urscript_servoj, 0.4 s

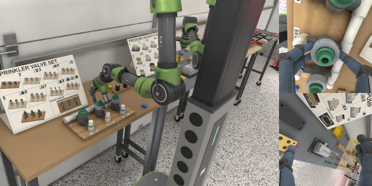R joints 41 -10 125 0 -110 0, 389 -486 259, 53 -46 -71, 53 -47 70, 126, tips 0 -75 146, 12 74 147, -12 74 147. L joints -5 -22 108 -12 -47 -162, 381 212 84, 0 0 -100, 99 15 0, 49, tips 0 34 145, 12 -33 147, -12 -32 147. Torso joints 840. Camera -433 893 792, 55 -67 -50, -73 -67 11
servoj([0.7115, -0.1749, 2.1842, 0.0026, -1.9238, 0.0048]) # right
rq_move(0) # right
set_thumb([0.000, -0.075, 0.146]) # right
set_index([0.012, 0.074, 0.147]) # right
set_middle([-0.012, 0.074, 0.147]) # right
servoj([-0.0825, -0.3908, 1.8859, -0.2026, -0.8170, -2.8262]) # left
rq_move(155) # left
set_thumb([0.000, 0.034, 0.145]) # left
set_index([0.012, -0.033, 0.147]) # left
set_middle([-0.012, -0.032, 0.147]) # left
set_torso([0.840])

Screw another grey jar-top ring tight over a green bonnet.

servoj([0.7117, -0.1755, 2.1851, 0.0027, -1.9239, 0.0047]) # right
servoj([-0.0783, -0.3922, 1.8862, -0.1901, -0.8153, -2.8455]) # left
rq_move(144) # left
set_thumb([0.000, 0.037, 0.146]) # left
set_index([0.012, -0.037, 0.147]) # left
set_middle([-0.012, -0.036, 0.147]) # left
